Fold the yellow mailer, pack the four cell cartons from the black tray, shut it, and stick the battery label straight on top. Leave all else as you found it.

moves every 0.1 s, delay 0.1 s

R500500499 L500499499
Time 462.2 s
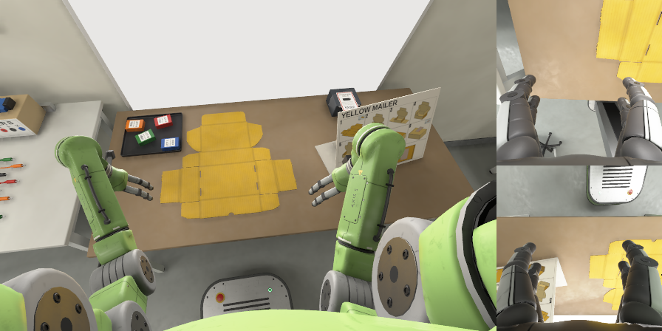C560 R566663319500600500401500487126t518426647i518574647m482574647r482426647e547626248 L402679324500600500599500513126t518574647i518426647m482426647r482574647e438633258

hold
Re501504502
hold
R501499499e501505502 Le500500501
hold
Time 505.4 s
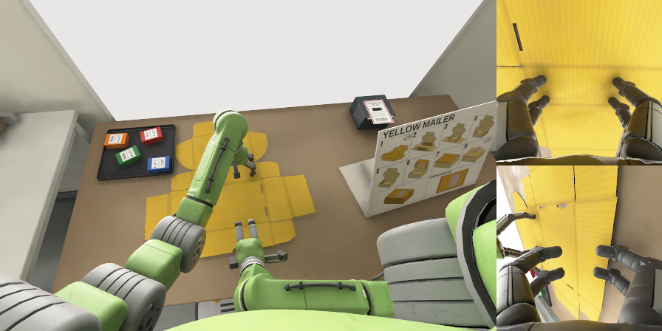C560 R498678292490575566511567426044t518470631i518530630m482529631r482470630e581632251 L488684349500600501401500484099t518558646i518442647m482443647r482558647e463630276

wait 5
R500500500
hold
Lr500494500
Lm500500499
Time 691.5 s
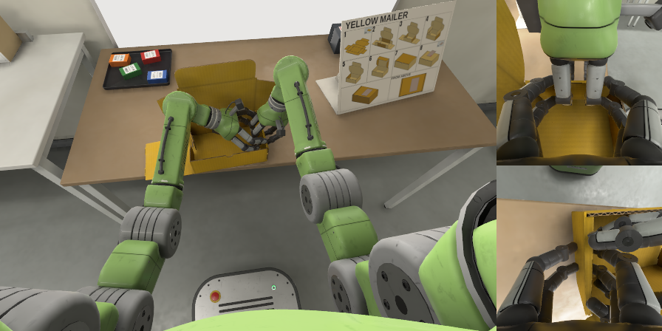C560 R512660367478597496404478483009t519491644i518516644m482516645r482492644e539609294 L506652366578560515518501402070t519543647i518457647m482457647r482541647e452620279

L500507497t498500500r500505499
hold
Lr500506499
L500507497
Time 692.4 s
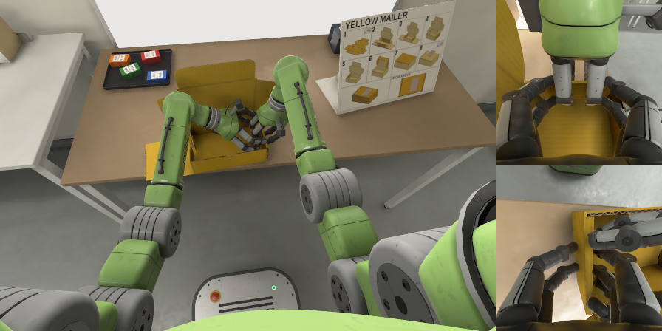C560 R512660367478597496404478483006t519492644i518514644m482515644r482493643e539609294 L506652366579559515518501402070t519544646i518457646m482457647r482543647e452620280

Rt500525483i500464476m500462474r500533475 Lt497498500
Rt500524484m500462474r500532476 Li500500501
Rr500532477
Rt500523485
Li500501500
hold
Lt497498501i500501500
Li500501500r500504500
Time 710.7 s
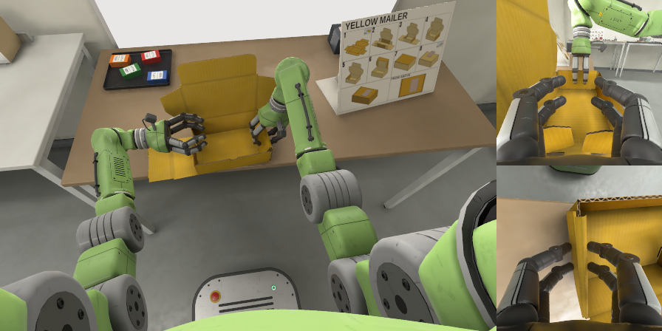C560 R513661367477597496404477483021t519483644i518519645m482520645r482483645e540610294 L463643359598505520520500402038t518529646i518474646m482473646r482526646e432621277

Lm500495502r500506502
Li500490503
Rt500501499i500499499
hold
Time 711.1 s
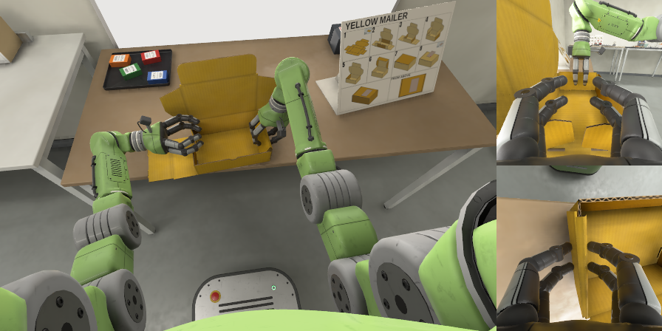C560 R513661367477597496404477483021t519483644i518519645m482520645r482483645e540610294 L462643359598502520520499402038t518528646i518473646m482473647r482527647e431621278

hold
L501499499
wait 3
Ri500499500 L502505497500499500500
L503510496t500498500i500503500m500503500r500497500
Rt500502499 L502510496t500496500i500504500m500505500r500496500
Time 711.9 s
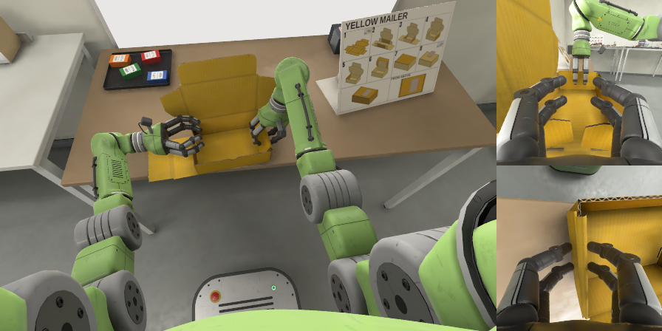C560 R513661367477597496404477483021t519483644i518519645m482520645r482483645e540610294 L462645358598502520520499402038t518527646i518473647m482473647r482527647e431622278

L501507498i500505499m500506499r500494499
L500505499t500486496i500521493m500521493r500479493
L501505499t500480493i500529488m500529488r500471488
L501506499t500474488i500536481m500536481r500464481
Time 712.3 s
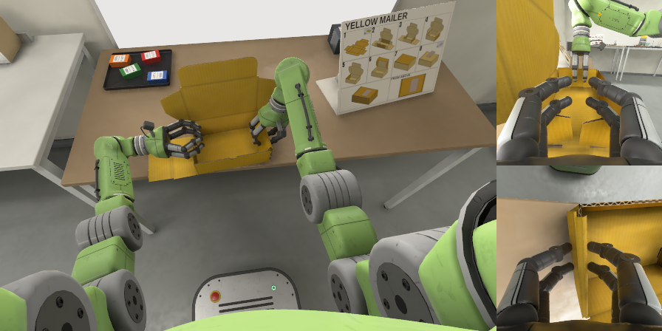C560 R513661367477597496404477483021t519483643i518519645m482520645r482483645e540610294 L462647358598502520520500402014t518517644i518487643m482486643r482513643e431622278

Rt500502499 L500505499t500477488i500529482m500531481r500470481
Lt500509505i500484508m500486507r500514507
Rt500503499 Li500483509m500483508r500517508
Ri500499500 Lm500481507r500519507
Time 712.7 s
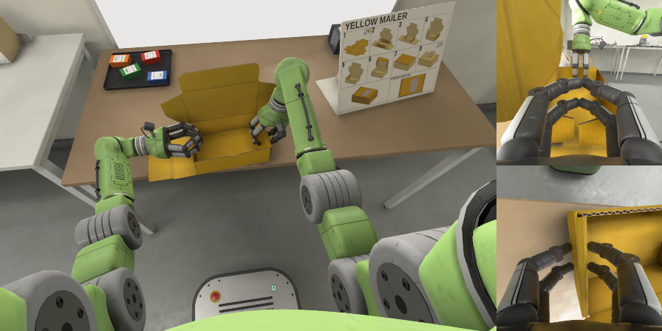C560 R513661367477597496404477483020t519483643i518519645m482520645r482483645e540610294 L462648358598502520521500402001t518511644i518494641m482492643r482508643e431622279

L501504498m500484505r500515505
Lm500487503r500510503
hold
Rm500498500 Lm500494500r500505500
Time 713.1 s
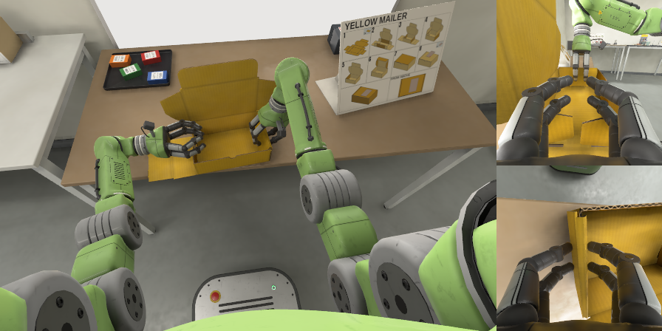C560 R513661367477597496404477483020t519484643i518519645m482520645r482483645e540610295 L462647359598502521521500402019t518518646i518482647m482477649r482522649e431622279

Lm500497500r500503500
Rt500495503i500503501m500502501r500499502 Lm500498499r500502499
R501499499t500505500i500485496m500486496r500513496 Lm500499499r500501499
R502499498t500518493i500468485m500468485r500530485 Lm500499500r500501499
R503499498t500528484i500458473m500457473r500541472 Lm500499500r500501499
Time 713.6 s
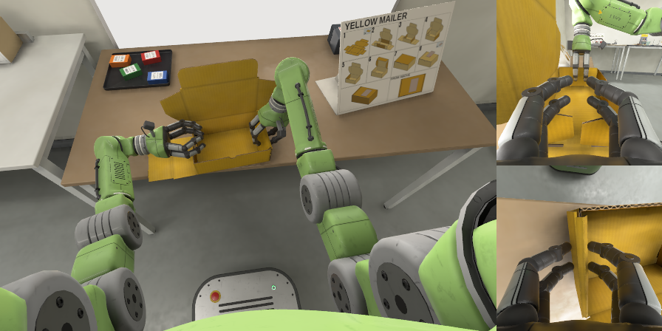C560 R513661367477597496404477483020t519482645i518518645m482519645r482485645e540610295 L462647359598502521521500402019t518518646i518482647m482478647r482521648e431622279

R502499499t500522487i500469479m500468479r500535476 Lm500499500
Rm500469480 Lm500500499r500501500
Rt500519489 Lr500501500
R501498500500500500500i500469479 Lm500501500
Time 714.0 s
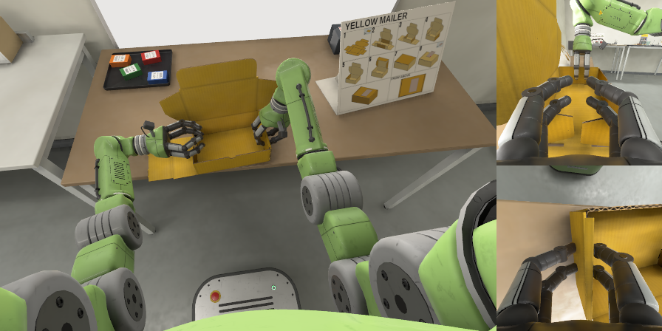C560 R514661367478597496404477483003t519490642i518509642m482510643r482491642e540610294 L462647359598502521521500402019t518518646i518482647m482480647r482520646e431622279

hold
Lr500500501
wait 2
R501500500t500514493i500475485m500475485r500526484
R501501500t500508497i500483492m500483492r500519491 Lm500501501r500499500
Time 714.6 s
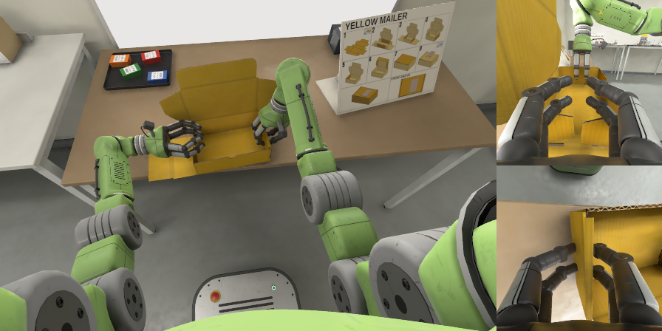C560 R514661367478597496404478483003t519490642i518509642m482510643r482491642e540610294 L462647359598502521521500402019t518518646i518482647m482481647r482519647e431622279

Rt500504499i500489495m500489495r500513495 Lm500501500
Rt500501499i500493497m500493497r500509496 Lr500499499
Rt499500500i500496498m500495498r500507497
Rt500499500i500497499m500497499r500505498 Lm500501500
Rt500498501i500498500m500498500r500504499
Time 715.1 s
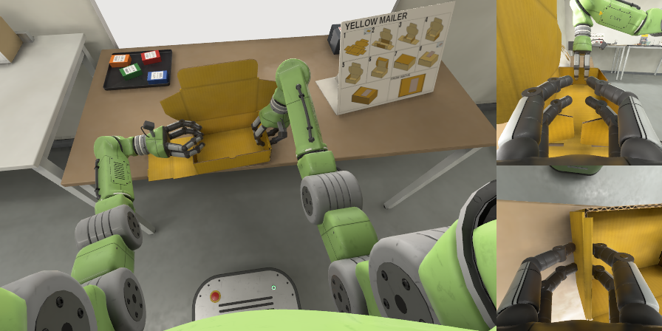C560 R514661367478597496404477483006t518488643i518510643m482512643r482490643e540610294 L462647359598502521521500402019t518518646i518482647m482481647r482518647e431622279

Ri500499500m500499500r500502499 Lm500502500
Rt500498501i500498499m500498499
Ri500499499m500499499r500502499 Lm500502499
Rt500503500i500495498m500494498r500506498
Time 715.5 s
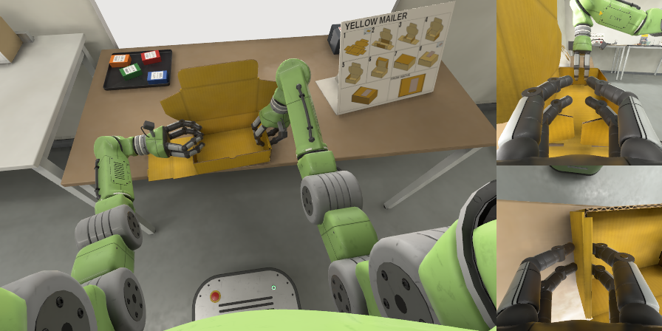C560 R514661367478597496404477483010t518486644i518512644m482513644r482489644e540610294 L462647359598502521521500402019t518518646i518482647m482482647r482518646e431622279

Rt500503500i500495499m500495499r500506499
hold
Rr500505499
Lt500499500i500504499m500503499r500497499
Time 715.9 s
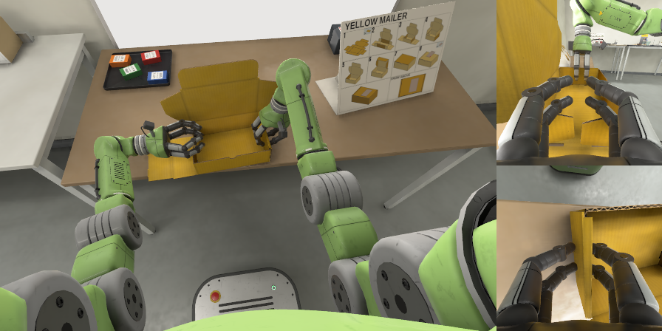C560 R514661367478597496404477483008t518488644i518511645m482512645r482490645e540610294 L462647359598502521521500402019t518518646i518482647m482482646r482518646e431622279

L501506498501500500500t500492498i500513496m500512496r500488496
L501506499503501500500t500484493i500524489m500524489r500477490
L501507499503501500500t500475487i500534480m500536480r500465480
L501507499502501500500r500470483
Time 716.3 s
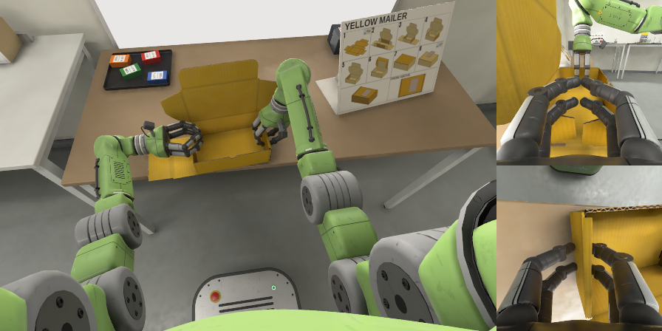C560 R514661367478597496404477483008t518488644i518511645m482512645r482490645e540610294 L462647359598503520520503402000t518508643i518497641m482495642r482506642e430622280

L501506498t500507504i500488506m500488506r500510506
Rr500505498 Li500488506m500485507r500512507
Lm500484507r500513506
Lm500487504r500511503
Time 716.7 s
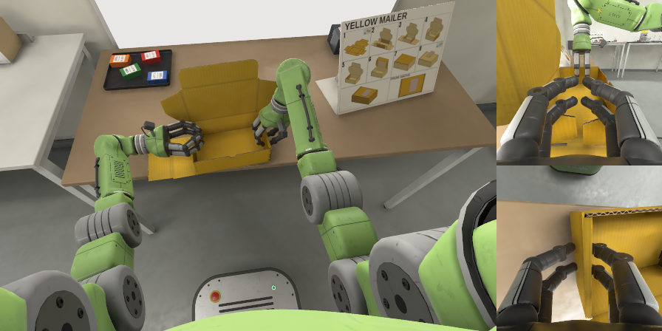C560 R514661367478597496404477483008t518488644i518511645m482512645r482490645e540610294 L462648360598503520520504402008t518513646i518489646m482488646r482512647e430622280

hold
hold
Lm500496500
Lm500497500
L501500497498500500500t500505500i500495500m500493499r500511500
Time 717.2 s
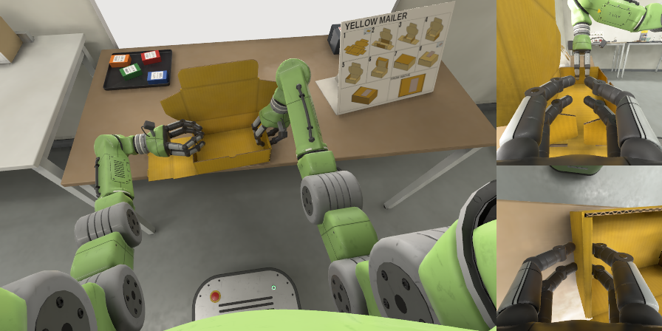C560 R514661367478597496404477483008t518488644i518511645m482512645r482490645e540610294 L462647360598503520520504402012t518514647i518486647m482481648r482515648e430621280

L501489496495500502500i500494500m500492499r500513499
L508483498494500507500r500510499
L519486500496500512500t500507500i500492500m500494499r500506499
L528494501497500515500i500494500m500499500r500500499
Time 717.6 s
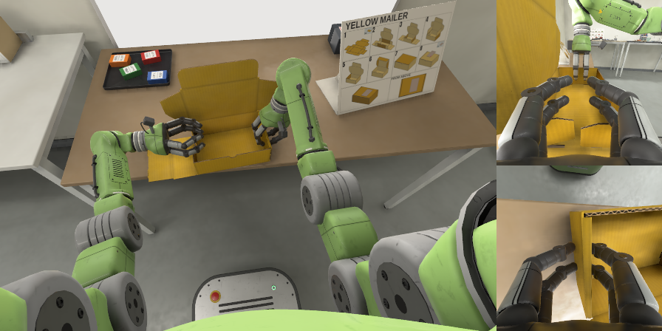C560 R514661367478597496404477483007t518488644i518511645m482512645r482490645e540610293 L463644359598509520520500402022t518519647i518481647m482475647r482526647e432621277

L532497501497500516500t500510500i500490500m500496500r500503500
R501500499 L533498502497500517500t500504500i500495500m500499500r500501500
L533498502497500517500t500508500i500492500m500494500r500506500
L533500503497500514500t500511500i500489500m500489500r500511500
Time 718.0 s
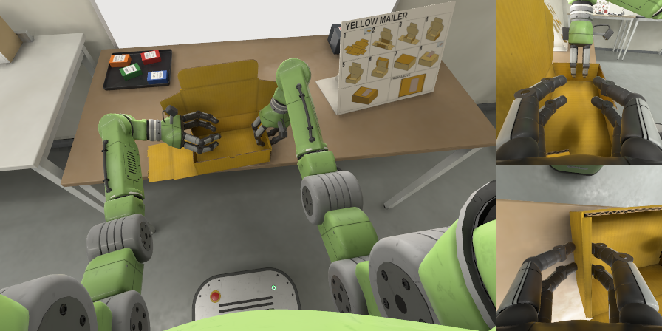C560 R514661367478597496404477483007t518488645i518511645m482512645r482490645e540610294 L476643360593533518520499402040t518528647i518472647m482472647r482529647e439621274

L532503504498500509500t500513500i500486500m500486500r500513500
L531507505499500506500r500510500
L529507505500500504500
Rr500505498 L530507505500500504500
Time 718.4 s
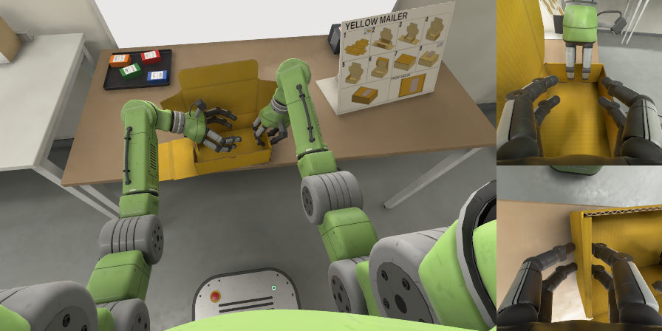C560 R514661367478597496404477483007t518488645i518511645m482512645r482490645e540610294 L489645362587547517519499402066t518541647i518459647m482459647r482541647e445620275

L530507505500500504500
L531507505499499504500
L532507505499499504500
L525505504500500503500
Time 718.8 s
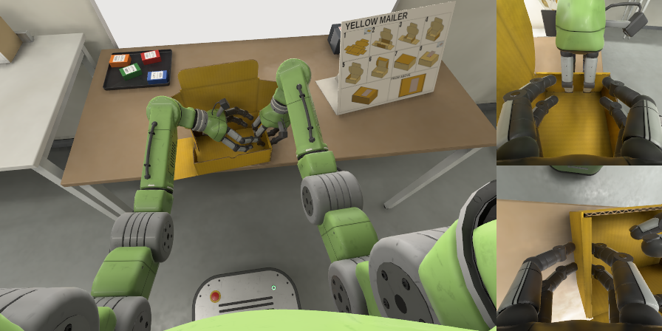C560 R514661367478597496404477483007t518488644i518511645m482512645r482490644e540610293 L502649364584552516519499402069t518542647i518457647m482457647r482543647e449620277

L512503501
hold
hold
hold
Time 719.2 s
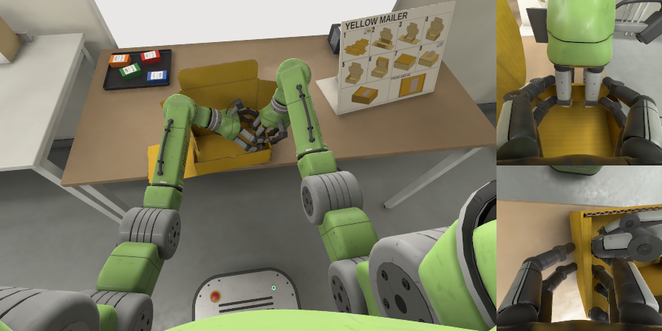C560 R514661367478597496404477483007t518488645i518511645m482512645r482490644e540610293 L509650365582554516519499402069t518542647i518457647m482457647r482543647e452619278

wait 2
L499499499
hold
L499499499
hold
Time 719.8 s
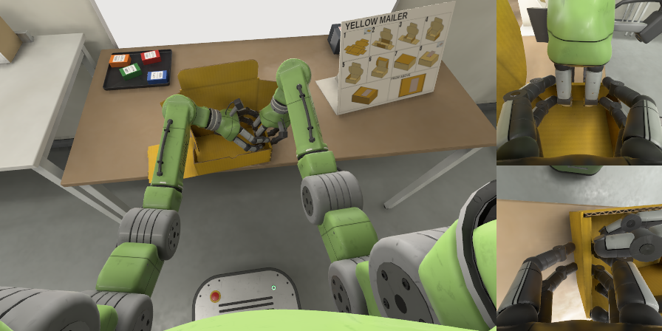C560 R514661367478597496404477483007t518488645i518511645m482512645r482490644e540610293 L508650365582554516519499402069t518542647i518457647m482457647r482543647e452619278

hold
Rt500501500 L501502499501498500500
L501505499502497501500
L501506499
L501506499
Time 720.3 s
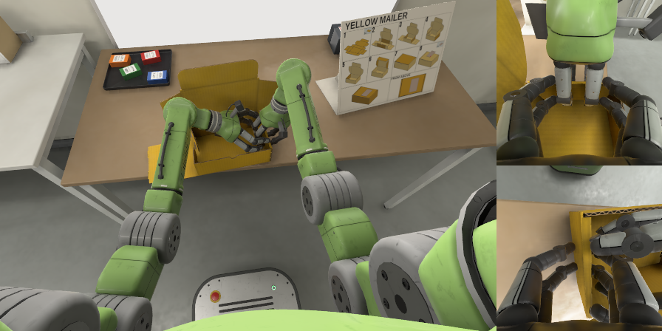C560 R514661367478597496404477483007t518487645i518511645m482512645r482490644e540610293 L508652366581555519522501402069t518542647i518457647m482457647r482542647e452620277

Ri500497499 L500506499
R499501499 L499507499t500501500
R499502499 L499509498500500500500
L499511498
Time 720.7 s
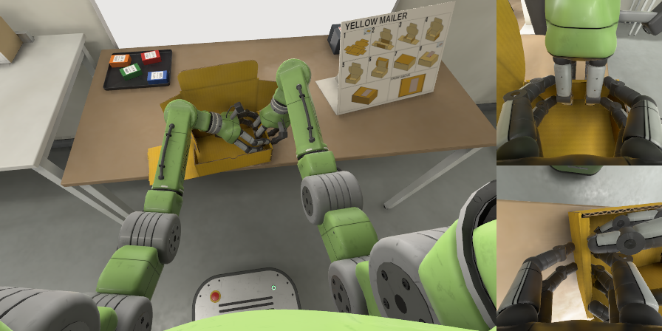C560 R514662367478597496404477483007t518487645i518510644m482512645r482490644e540610294 L508653366582554519522501402070t519543646i518457647m482457647r482543647e452621277

R500502500
hold
hold
hold
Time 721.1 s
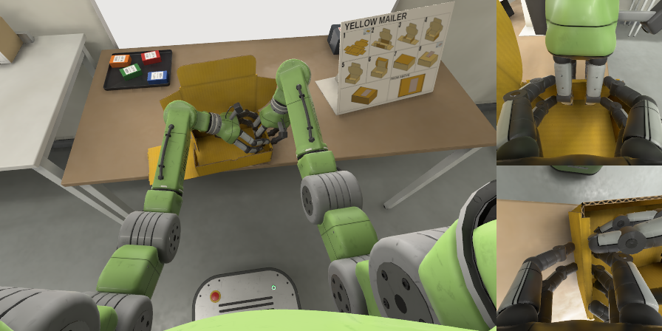C560 R514662367478597496404477483007t518487645i518510644m482512645r482490644e540610295 L508653367583553519521502402070t519543646i518457647m482457647r482543647e452621278

R500502499 L501512498i500499500
R500503499 L501514498t498500501
L501516498
R499503499 L501517497
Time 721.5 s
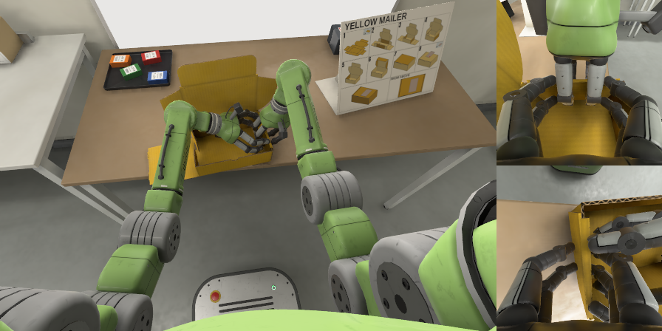C560 R514662368478597496404477483007t518487645i518510644m482512645r482490644e540611295 L508653367583552519521502402070t519544646i518458646m482457647r482543647e452621278

R499504499 L502518497
R500505499i500498499 L502519497i500498500
L502521497t497499501
R499505500 L502522497
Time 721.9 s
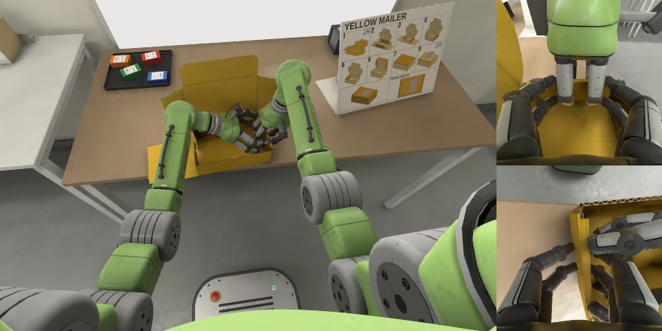C560 R514662368478597497404477483007t518487645i518510644m482512645r482490644e540611295 L509653368584551519521502402070t519544647i518458646m482457647r482543647e452621279

Rr500504499
Lt497498501i500497501
Lt497498500
Lt496498500
Li500497501
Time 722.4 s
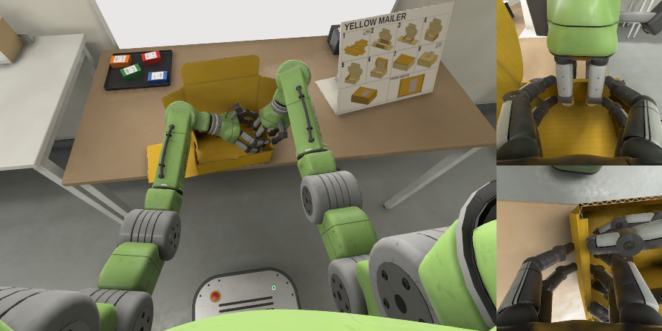C560 R514662368478597497404478483007t518487645i518510644m482512645r482490644e540611296 L509654368584551519521502402070t519544647i518458646m482457647r482543647e452621280

hold
Li500496501
Lt496497501
L502523497
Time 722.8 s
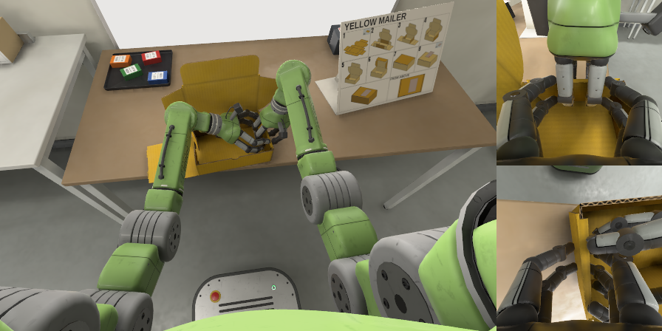C560 R514662368478597497404478483007t518487645i518510644m482512645r482490644e540611296 L509653368584551519521502402070t519544646i518458646m482457647r482543647e452621279

R499505499 L502525497
L502526496
R499506500 L501528496i500495501
L501529496t496496500
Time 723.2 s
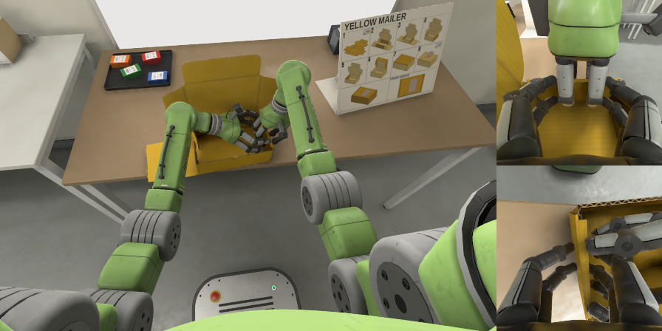C560 R514662368478597497404478483007t518487645i518510644m482512645r482490644e540611296 L509654368584550519521502402070t519544647i518458646m482457647r482543647e452621280

R499506500 L502531496
Li500495501
hold
R498506500 Li500494501
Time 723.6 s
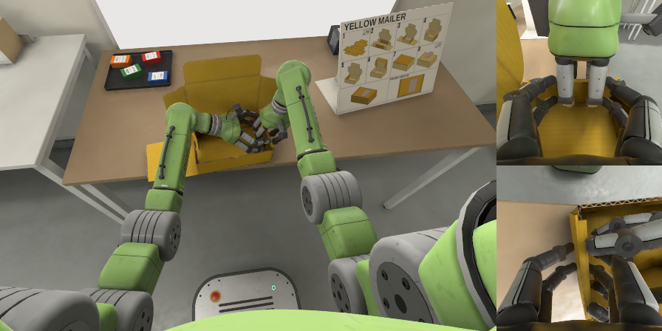C560 R514662369478597497404478483007t518487645i518510644m482512644r482490644e540611296 L509654368585549520522502402070t519544646i518458646m482457647r482543647e452622280

hold
Lt495495501
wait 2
L500529496i500494501
L499528496
Rt500503499i500499500m500497499 L499526497i500494501
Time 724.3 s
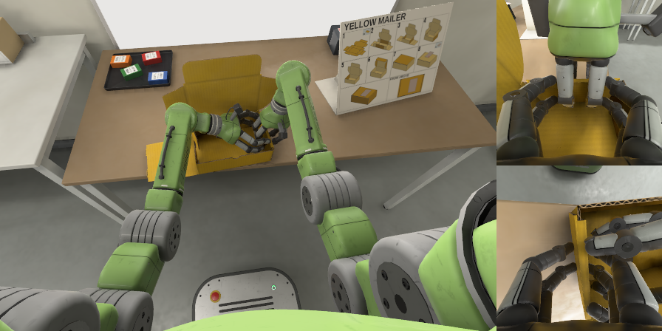C560 R514662368478597497404478483007t518486645i518510644m482512644r482490644e540611296 L509654368585550520521502402070t519543647i518457646m482457647r482543647e452622280

L499525497
L500524497
L500523497i500493501
hold
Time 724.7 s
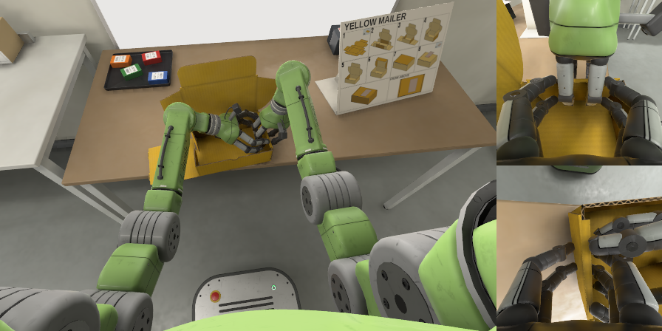C560 R514662368478597497404478483007t518487645i518510644m482512645r482490644e540611296 L508653368584550520521502402070t518543647i518458647m482457647r482543647e452621279

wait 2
Rt500501500i500499500m500498500r500502500
R499503500t500501500i500499500m500499500r500501500
R499502500t500499500i500501500m500501500r500499500 Li500493501
R500501501t500498500i500502500m500502500r500498500
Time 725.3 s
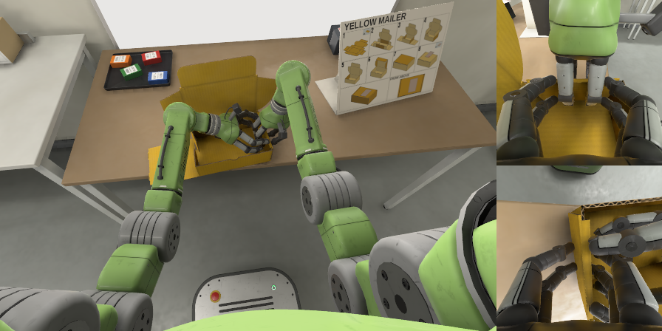C560 R514662368478597496404477483009t518486645i518511645m482513645r482488644e540611295 L508653368584551520522502402070t518543647i518458647m482457647r482543647e451621279

R500501501t500498500i500503500m500503500r500498500
R500500501t500497500i500504500m500503500r500498500 Lt496495500
Rr500498500
R500501501t500499500
Rt500499500i500504500m500502500r500496500
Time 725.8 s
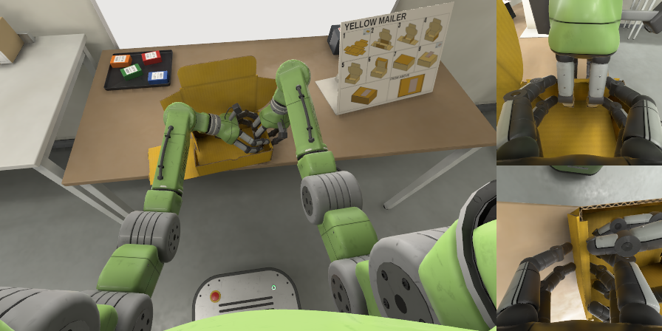C560 R514662368478597496404477483016t518483645i518514645m482516645r482486645e540611295 L508653368584551520522502402070t518543647i518457647m482457647r482543647e452622279

Rt500498501i500505501m500503501r500495501
Rt500497501m500504501r500495501
Ri500503502r500496502 Lt496495499i500492500
R501502503i500502501m500502501
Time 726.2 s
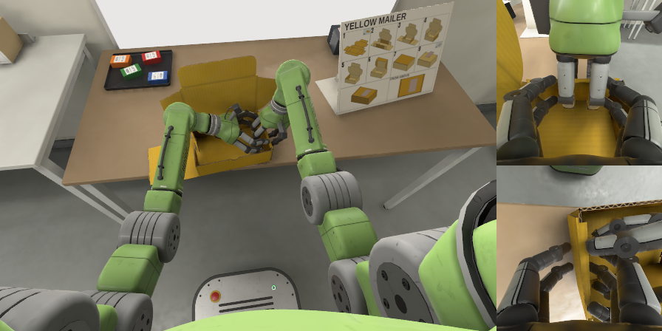C560 R514662367478597496404477483022t518481646i518519645m482519646r482482645e540611295 L508653368584551520522502402070t518543647i518457647m482457647r482543647e452622279

R501503504
R501503503i500501500 Lt496495500
Rt500499500
hold
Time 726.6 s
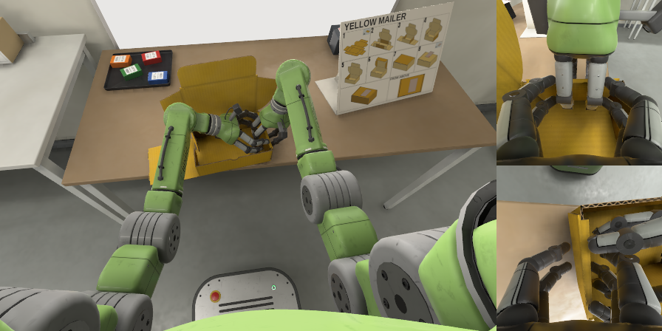C560 R514662368478597496404477483026t518479646i518521646m482521647r482479647e540611296 L508654368584551520522502402070t518543646i518457646m482457647r482543647e452622279

hold
L500519498t496495501
L501515498
L501512498t496496501
L500508499i500493501
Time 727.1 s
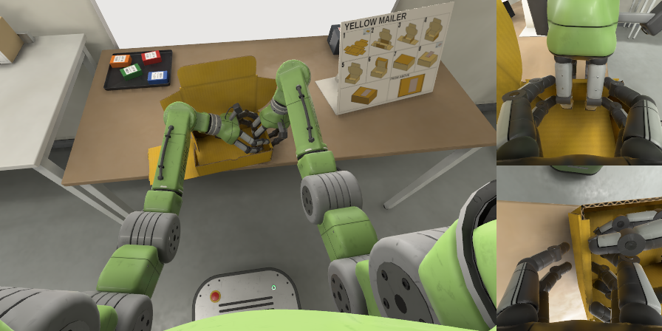C560 R514662368478597496404477483026t518479646i518521646m482521647r482479647e540611295 L508653367584552519522501402070t518542647i518456646m482457647r482543647e452621278

L500505499
L500501498t498497500
L499498498i500498500
L499495498t502497499i500504499m500506499r500495499
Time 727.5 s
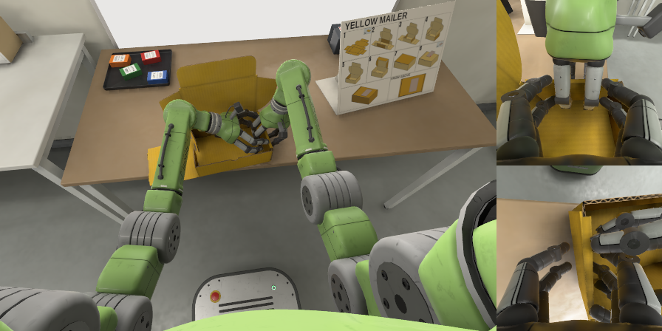C560 R514662367478597496404477483026t518479646i518521646m482521647r482479647e540610294 L508653366582554518522500402074t515540647i518451647m482457647r482543647e452621277

L498492498t503503500i500506499m500500499r500501500
L497491498t503504500m500499500r500501500
L498494499i500503500
hold
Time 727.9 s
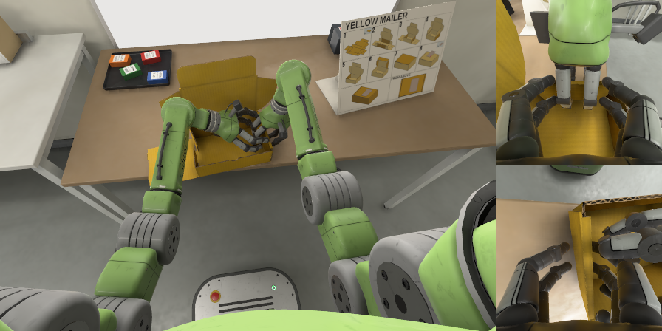C560 R514662367478597496404477483026t518479646i518521646m482521647r482479647e540610294 L507650365582554519522501402070t518543647i518456646m482458647r482542647e452620276

hold
hold
R500498499t500499500i500501500m500502500r500498500 L485493495505502501500t500497500i500503500m500502500r500498500
R500494499t500497500i500503500m500504500r500496500 L471487491509504501500t500495500i500507500m500507500r500493500
R501480499t500495500i500505500m500505500r500495500 L465485488511504501500t500483497i500524496m500524496r500476496
